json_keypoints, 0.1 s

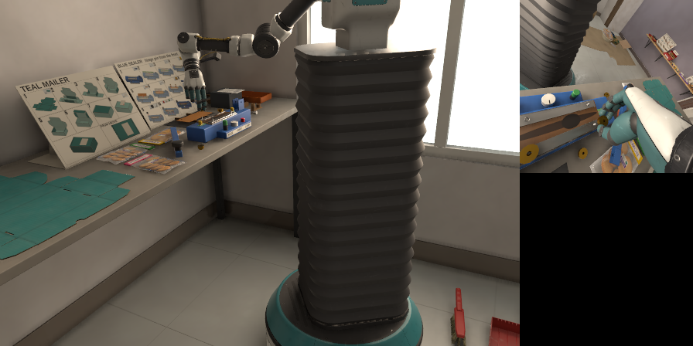R 451 -386 896, 0 0 -100, -10 100 0, 15, tips 15 31 124, 24 61 125, 6 62 125, -10 42 59, -22 40 54. Base. Camera 397 1229 1277, -9 -92 -38, -99 12 -5
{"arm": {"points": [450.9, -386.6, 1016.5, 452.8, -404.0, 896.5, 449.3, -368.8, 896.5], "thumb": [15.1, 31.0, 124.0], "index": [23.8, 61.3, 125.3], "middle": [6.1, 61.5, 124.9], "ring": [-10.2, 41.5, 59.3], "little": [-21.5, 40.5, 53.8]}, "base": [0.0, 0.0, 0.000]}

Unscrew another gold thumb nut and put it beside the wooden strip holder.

{"arm": {"points": [455.8, -393.1, 1013.3, 455.5, -402.9, 893.3, 456.1, -382.7, 893.4], "thumb": [16.2, 38.0, 121.7], "index": [23.2, 58.3, 124.5], "middle": [6.1, 59.2, 123.9], "ring": [-10.2, 42.0, 58.1], "little": [-21.4, 41.0, 52.6]}, "base": [-0.1, 0.0, 0.000]}
